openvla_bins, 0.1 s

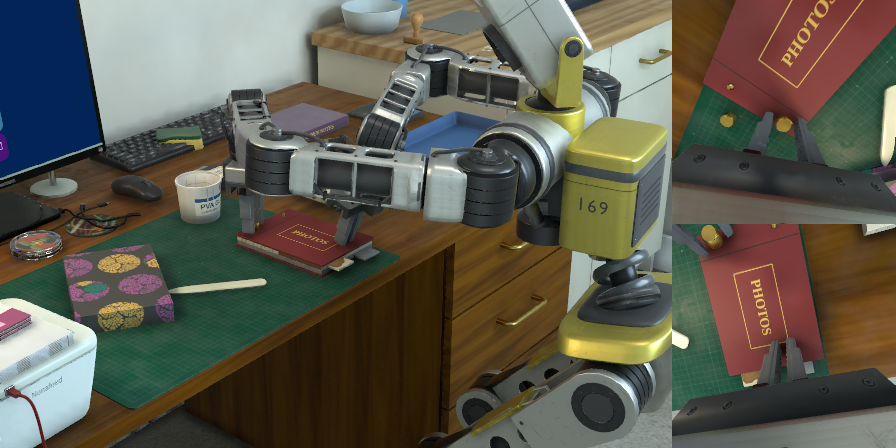R 15 19 1906, -26 77 59, 64 -32 70, 9. L -146 -4 1957, 1 91 41, -30 40 -87, 31. Base. Camera 843, -1 -91 -41

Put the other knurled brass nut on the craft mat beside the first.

128 128 128 128 128 128 22 128 128 128 128 165 145 72 128 128 128
